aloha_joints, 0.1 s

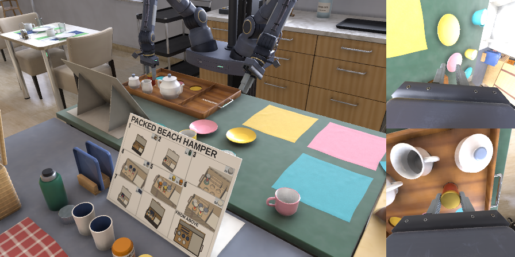R joints 4 39 -10 115 -32 26 23, 403 -261 63, 0 0 -100, -9 -100 0, 44. L joints 65 23 35 121 -23 0 62, 461 378 166, 64 -8 -77, 76 -10 64, 25. Torso joints 576. Base. Camera 1545 1008 711, -66 -56 -51, -63 77 -3
[1.131, 0.409, 0.619, 2.107, -0.400, -0.002, 1.075, 0.23, 0.062, 0.686, -0.174, 2.008, -0.559, 0.449, 0.399, 0.40, 0.576, 0.000, 0.000, 0.000]

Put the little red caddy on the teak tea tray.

[1.131, 0.409, 0.619, 2.107, -0.400, -0.002, 1.075, 0.23, 0.064, 0.693, -0.177, 2.008, -0.561, 0.440, 0.399, 0.31, 0.576, 0.000, 0.000, 0.000]
